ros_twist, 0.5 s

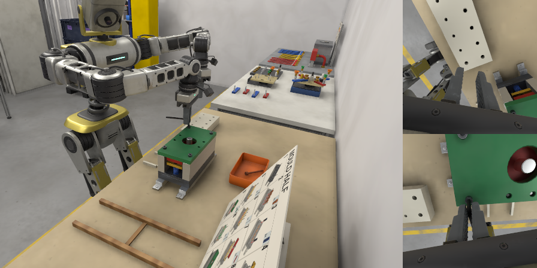R 444 -3 1010, 0 0 -100, 21 -98 0, 8. L 389 180 1052, 0 0 -100, 85 -53 0, 22. Base. Camera 889 -780 1436, -39 79 -47, 88 47 6

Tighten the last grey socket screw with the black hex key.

right_twist: {linear: {x: 0.006, y: 0.002, z: 0.010}, angular: {x: -0.02, y: 0.14, z: 0.00}}
right_gripper: {position: 0.000}
left_twist: {linear: {x: 0.000, y: 0.002, z: 0.000}, angular: {x: 0.00, y: 0.00, z: 0.00}}
left_gripper: {position: 0.022}
cmd_vel: {linear: {x: 0.000, y: 0.000}, angular: {z: 0.000}}
